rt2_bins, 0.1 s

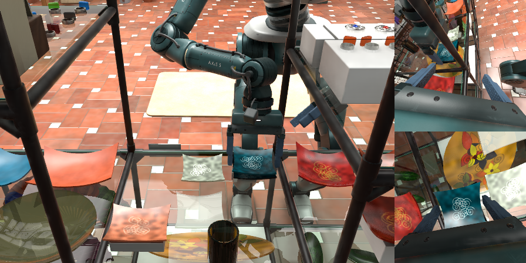R 439 -175 32, 24 -2 -97, -7 -100 0, 99. L 334 -48 77, 29 -76 -58, -85 6 -52, 110. Camera 1114 -291 538, -85 -2 -53, -2 100 -1

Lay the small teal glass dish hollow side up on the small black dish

0 128 128 128 128 128 128 39 128 128 128 128 128 128 0
